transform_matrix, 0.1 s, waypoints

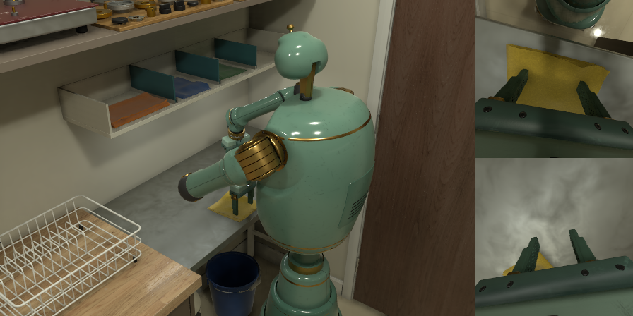R 468 -196 961, 10 -3 -99, -34 -94 0, 52. L 313 -47 876, 1 -1 -100, -1 100 -1, 85. Base. Camera -612 1167 1919, 54 -69 -48, -79 -61 -1
right matrix: 0.935 -0.341 0.098 0.468 -0.339 -0.940 -0.033 -0.196 0.103 -0.002 -0.995 0.961; gripper: 0.052
left matrix: -1.000 -0.006 0.005 0.313 -0.006 1.000 -0.006 -0.047 -0.005 -0.006 -1.000 0.876; gripper: 0.085
base: 0.000 0.000 0.000

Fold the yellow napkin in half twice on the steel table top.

right matrix: 0.940 -0.328 0.091 0.468 -0.327 -0.945 -0.030 -0.195 0.096 -0.001 -0.995 0.961
left matrix: -1.000 -0.007 0.009 0.292 -0.007 1.000 -0.002 -0.046 -0.009 -0.003 -1.000 0.875
